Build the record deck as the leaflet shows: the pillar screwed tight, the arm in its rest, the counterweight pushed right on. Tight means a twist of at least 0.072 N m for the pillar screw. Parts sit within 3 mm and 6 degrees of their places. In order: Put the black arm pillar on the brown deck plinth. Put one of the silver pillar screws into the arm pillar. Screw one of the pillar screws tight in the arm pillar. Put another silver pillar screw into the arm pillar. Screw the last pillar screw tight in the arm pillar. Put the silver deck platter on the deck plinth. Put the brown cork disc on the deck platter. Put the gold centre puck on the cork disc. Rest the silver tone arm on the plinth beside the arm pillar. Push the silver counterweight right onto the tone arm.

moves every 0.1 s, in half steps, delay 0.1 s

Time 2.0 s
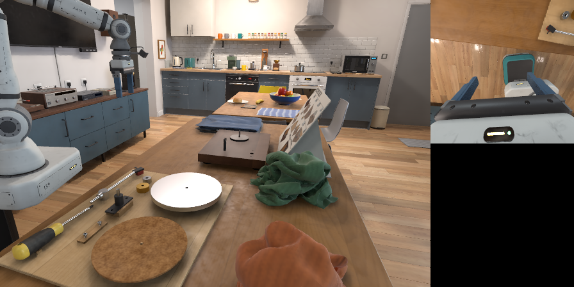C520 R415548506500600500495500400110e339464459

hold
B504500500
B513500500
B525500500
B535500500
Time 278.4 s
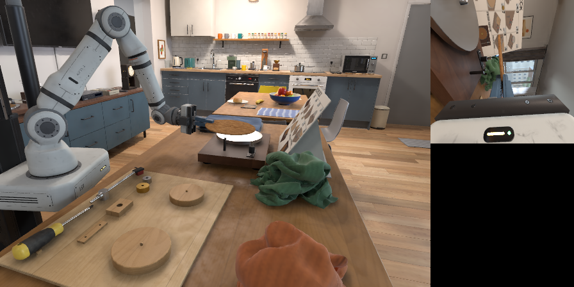C520 R503571494592505461505400498003e415485492

R535510586500472500500
R535512586500472500500
R531516581500470500500
R527522575500470500500
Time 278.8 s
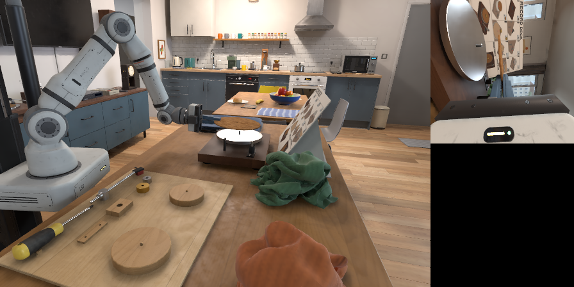C520 R511574514598505481505400499003e418489497

R518536556500476500500
R511546536500484500500
R506542518500492500500
R504528509500496500500
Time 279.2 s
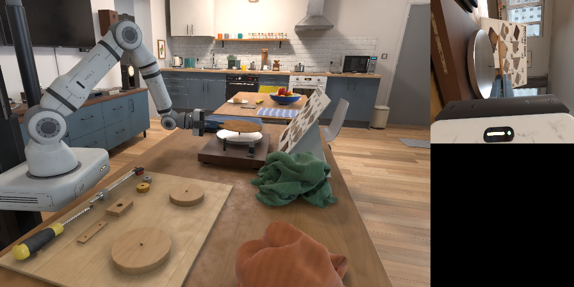C520 R513581522600505494505400500003e422494500

R501514504
R501506502500498500500
R500500500
hold
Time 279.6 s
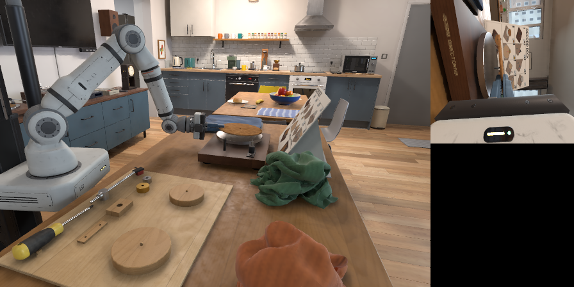C520 R514584523600505495505400500003e424497502

hold
R497500500
R496502501
R497504502
R497506502
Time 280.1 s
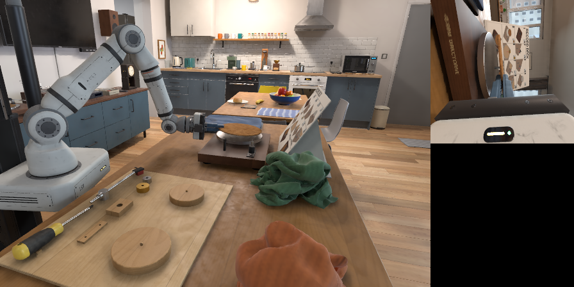C520 R513584523600505495505400500003e424497502

hold
hold
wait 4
R500500500
R500502500
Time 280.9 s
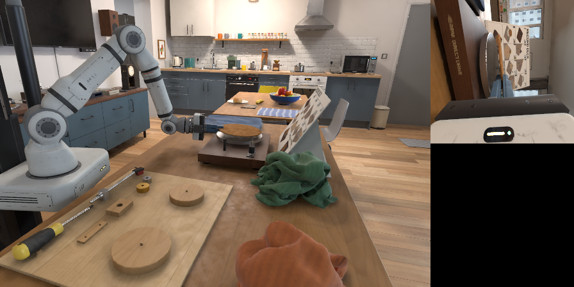C520 R513585523600505495505400500003e424497502

hold
R500502500
R500502500
hold
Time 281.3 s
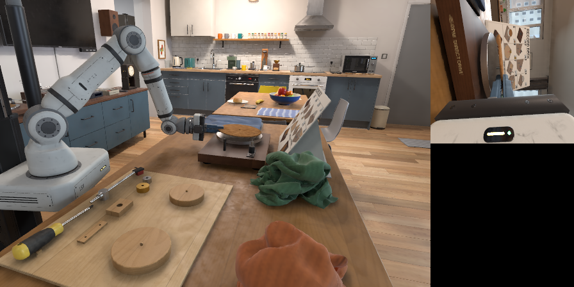C520 R513586523600505495505400500003e424498502

R500502500
hold
R500502500
R498502501
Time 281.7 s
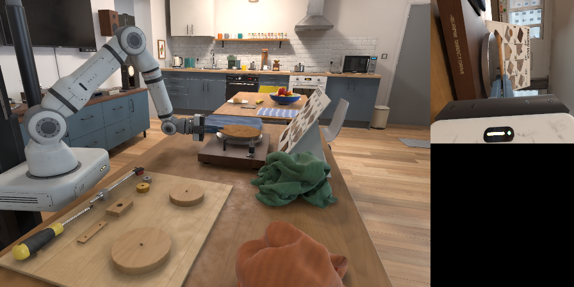C520 R513586524600505495505400500003e425498503

R498504501
hold
R500504500
hold
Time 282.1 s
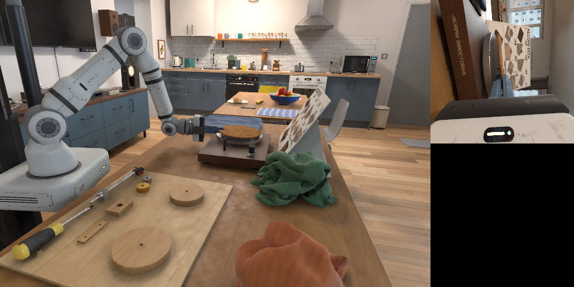C520 R513587524600505495505400500003e425499503

R500502500
hold
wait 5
R500500500501500504514
R500498500500500507506
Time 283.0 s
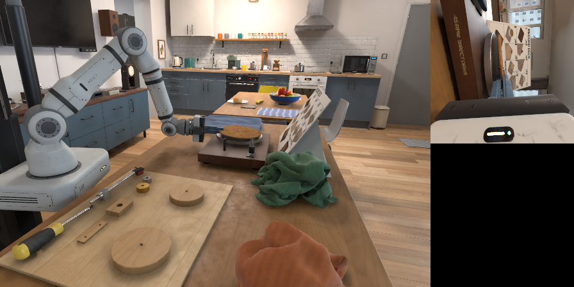C520 R513587524600505495505400500003e425499503

hold
hold
hold
R498498501
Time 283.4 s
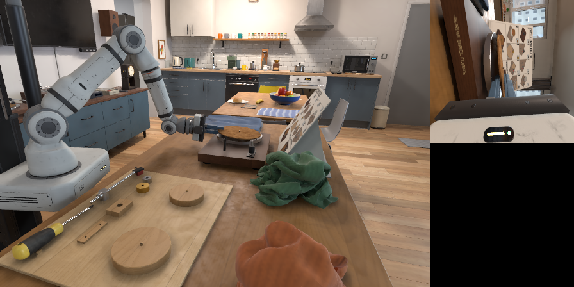C520 R513587524600508495508400500008e424498502

R497498500
R494500499
R490500500
R488500501
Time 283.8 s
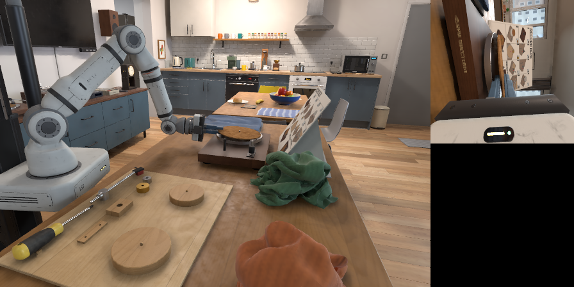C520 R512587524600508495508400500008e424497503

R488500501
R487500499
R486500501
R484500502
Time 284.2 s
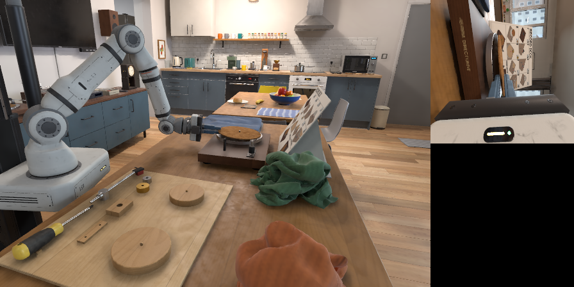C520 R510587524600508495508400500008e423497503

R486500501
R486500501
R483500500
R483500500
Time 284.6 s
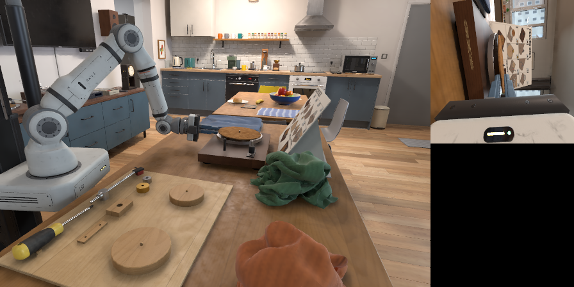C520 R507587524600508495508400500008e422496504

R481498501
R481500501
hold
R496500501
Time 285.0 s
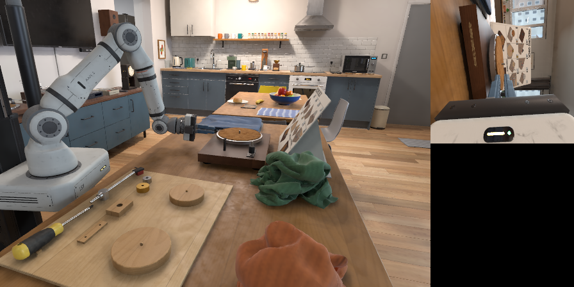C520 R503587524600508495508400500008e420496505

hold
hold
R496484498500500507503
R489470495502502516510
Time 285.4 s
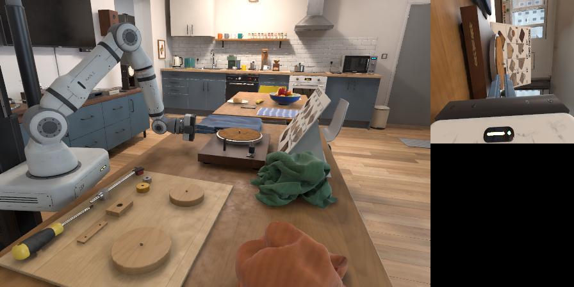C520 R503587524600509495509400500008e420496505

R480458490503504525500
R473460483503504535512
R468466466504504539500
R463474448504504539505
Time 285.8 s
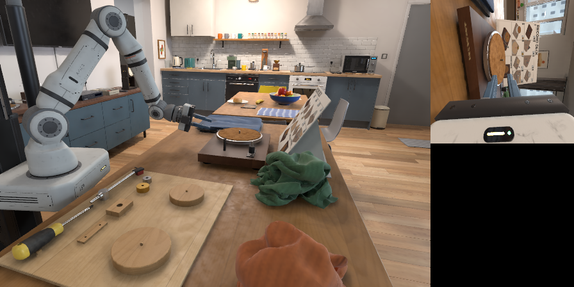C520 R497578520595532493531405497022e406480492

R459484429504504539500
R456486416504506539504
R457488406504506536500
R460492403504504536503
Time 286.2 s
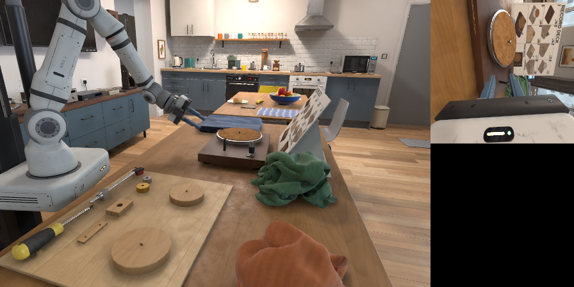C520 R490576506584553491553415494031e396472479

R460494400503504535500
R458496400505506534504
R459500409503506532500
R464502420502504530500
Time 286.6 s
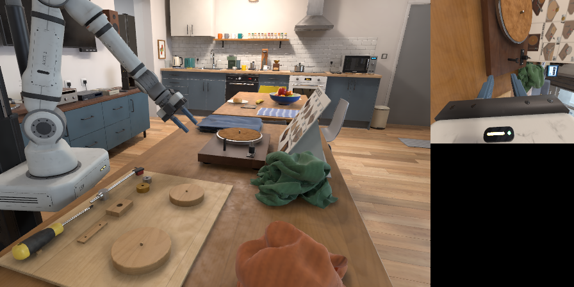C520 R481575486568573491572431490038e384466464

R465504424503504528505
R463504425503504528500
R459506423503504528504
R458510417504502529500
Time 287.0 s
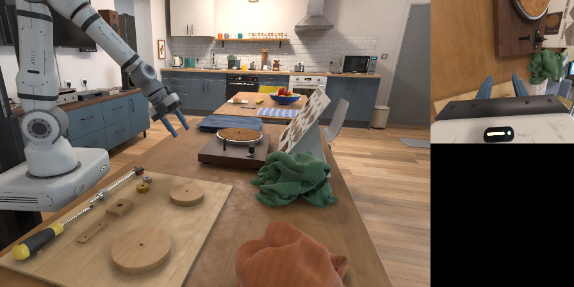C520 R473575470553585491583447486046e375464458

R453512411505502531504
R451514407506504533500
R448518407506504533504
R449522406506504535500
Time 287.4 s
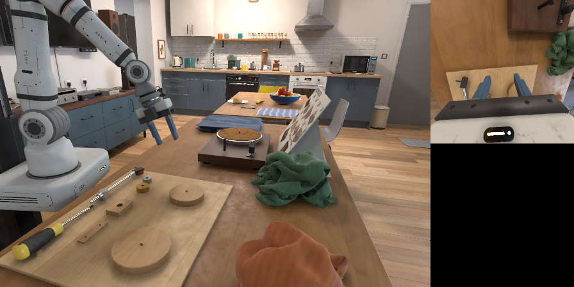C520 R464578451533594494592466482054e372464455

R449526406506504535505
R453532411505504538500
R456536418505504538500
R469546436504502526500
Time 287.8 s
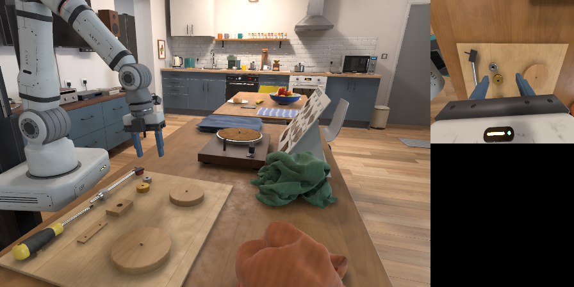C520 R454584432509600499597491478060e378464452

R482558454
R487554472498500504500
R494540485
R499520491
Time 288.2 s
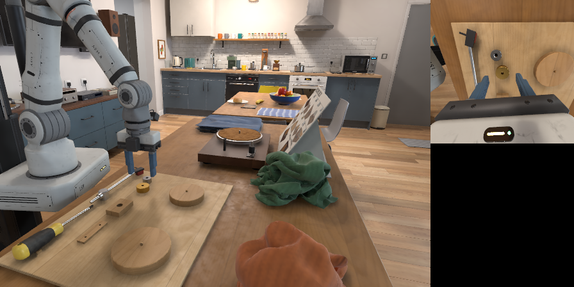C520 R450595423500600500597500478060e391467445

R500508497
R500500500
hold
hold
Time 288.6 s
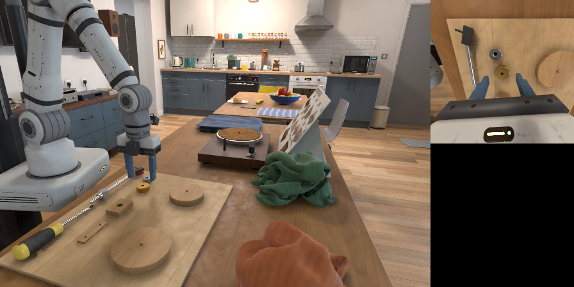C520 R450596423500600500597500478060e392468445

R500506500500500500503
R500514500500500500496
R500526500
R500532500500500500491
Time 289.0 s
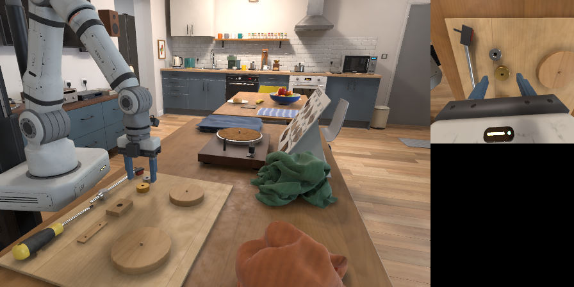C520 R450598423500600500597500478058e393468445

R500530500
R500526500
R500520500
R500514500
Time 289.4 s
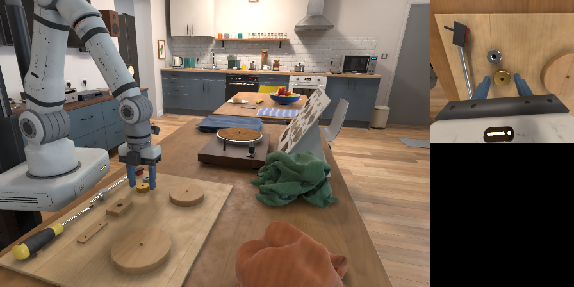C520 R450604423500600500597500478054e398470443

hold
R500502500500500500503
hold
hold
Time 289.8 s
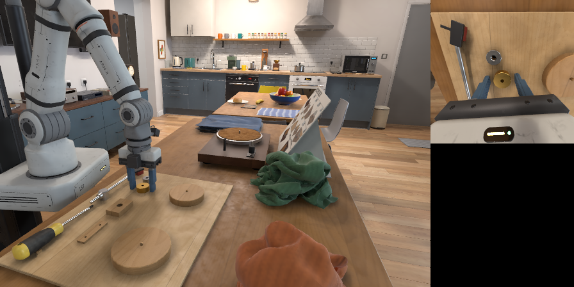C520 R450605423500600500597500478057e400470442

R500498500500500500496
hold
hold
hold
hold
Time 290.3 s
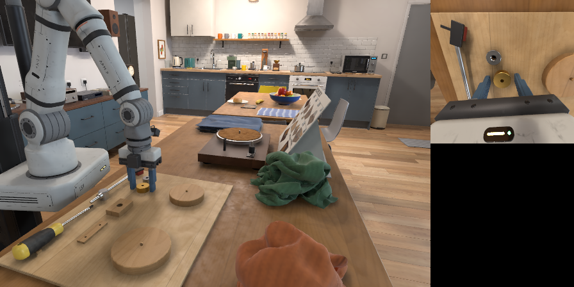C520 R450605423500600500597500478053e400470442

R500500500500500500460
R500500500500500500460
R500500500500500500460
R500500500499500498490
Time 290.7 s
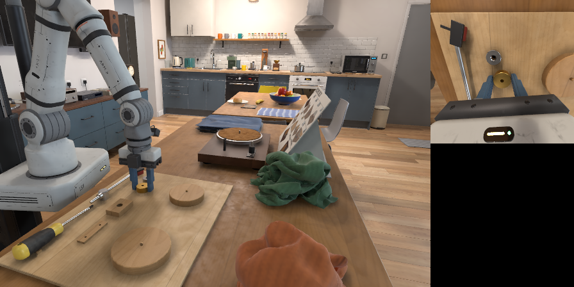C520 R450605423500600500597500478038e400470442

R500500500499500498490
R500500500500500500490
hold
hold
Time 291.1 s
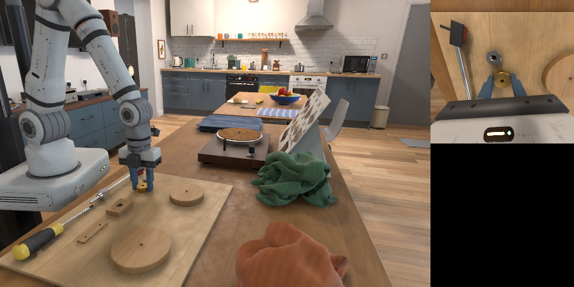C520 R450605423500600500597500478037e399470442

hold
hold
R500480500
R501458502
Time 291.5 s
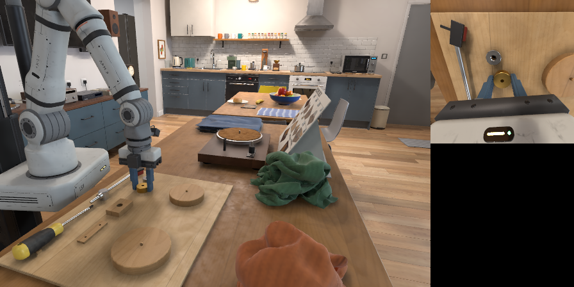C520 R450605423500600500597500478037e399470442

R506432508
R514416519
R529416536
R543428553
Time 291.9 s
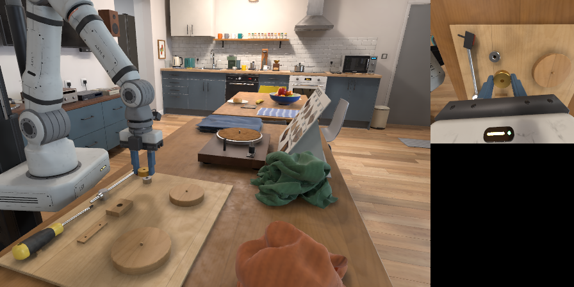C520 R452590426500600500597499478037e390467446

R554446565
R560460570500502500500
R564472575502506499500
R566478578502510499500
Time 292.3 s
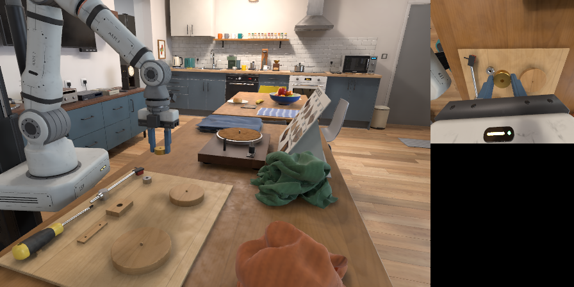C520 R465579441500600499597500476037e390467452

R564482579502512499500
R563484580502512499500
R564486579502510499500
R566488581500510500500
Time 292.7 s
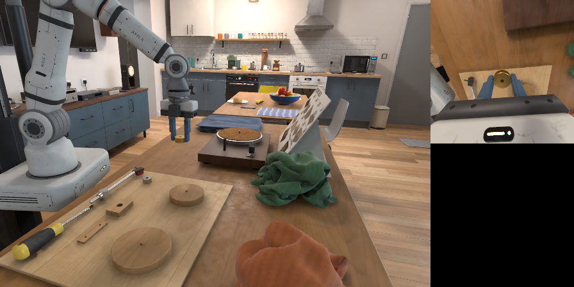C520 R476576456501600500595499469037e396468455

R566488581500510500500
R566488581502510499500
R564490579502510499500
R564492579502510499500
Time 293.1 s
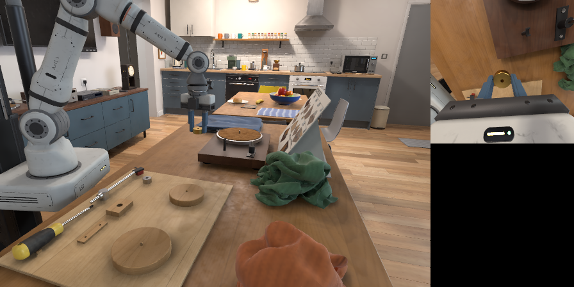C520 R490574473501600499593499462037e406472460

R566492581500510500500
R564492579500510500500
R564494579502510499500
R564496579502510499500
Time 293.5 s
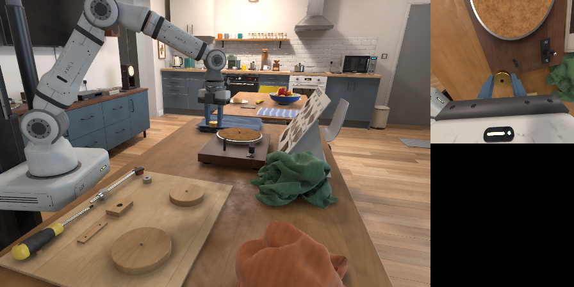C520 R504572489500600499589500455037e418479468

R566496581502510499500
R564496582500510500500
R563496580500510500500
R563500578502510499500
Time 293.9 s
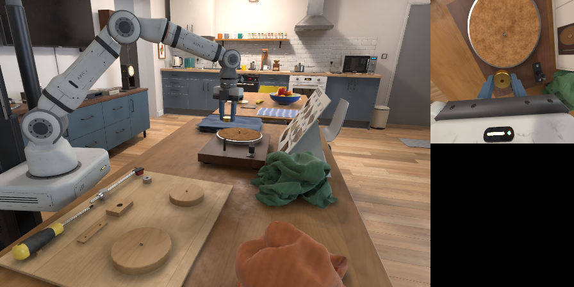C520 R519571508500600499585500448037e433494479

R559506568
R550512555
R535512541
R523508528
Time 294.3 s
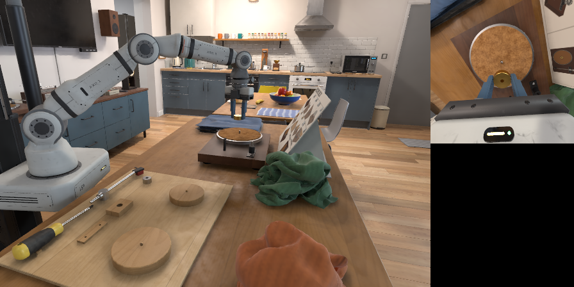C520 R529573520500600500584500446037e441505485

R511502515
hold
hold
hold
hold
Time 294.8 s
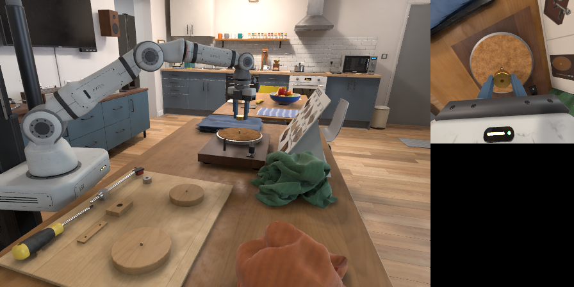C520 R531574522500600500584500446037e444511487

R500504500
R498510501
R498518504
R497522502
R498528501
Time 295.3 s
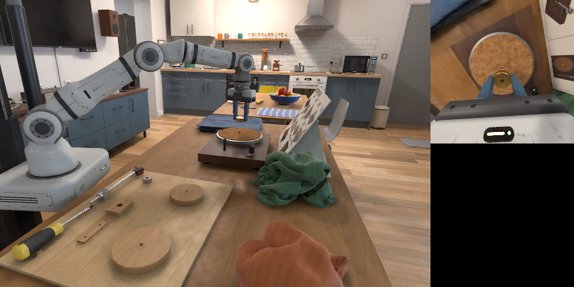C520 R531576523500600500584500446037e444511487

R500530500
R500526500
R500520500
R500514500
